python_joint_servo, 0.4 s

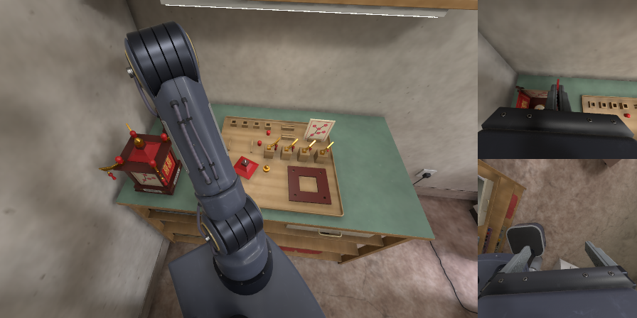R joints 28 1 1 83 -18 87 -28, 342 -463 348, 0 0 -100, 0 -100 0, 110. L joints 100 14 13 79 37 35 -60, 156 803 268, 41 56 -72, 81 -59 1, 3. Torso joints 480. Base. Head 62 55. Camera 5 65 723, 27 51 -82, 88 -47 0
right.servo_j([0.484, 0.017, 0.012, 1.446, -0.311, 1.519, -0.480])
right.gripper.move(0.110)
left.servo_j([1.743, 0.250, 0.232, 1.379, 0.643, 0.614, -1.052])
left.gripper.move(0.003)
torso.move(0.480)
base.move(0.000, 0.000, 0.000)
head.move(1.081, 0.959)

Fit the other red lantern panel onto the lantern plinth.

left.servo_j([1.755, 0.283, 0.249, 1.406, 0.681, 0.566, -1.112])
left.gripper.move(0.000)
